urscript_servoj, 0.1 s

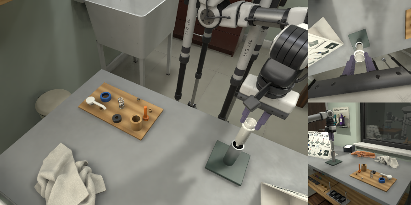R joints -88 102 75 97 76 103 167, 632 309 236, 0 0 -100, 1 -100 0, 27. Torso joints 609. Base. Camera 1050 299 678, -54 -39 -75, -59 80 1
servoj([-1.5442, 1.7815, 1.3168, 1.7008, 1.3220, 1.7917, 2.9202])
rq_move(192)
set_torso([0.609])
set_base([0.000, 0.000, 0.0000])

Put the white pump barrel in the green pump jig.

servoj([-1.5476, 1.7665, 1.3304, 1.7147, 1.3369, 1.7783, 2.9166])
rq_move(209)
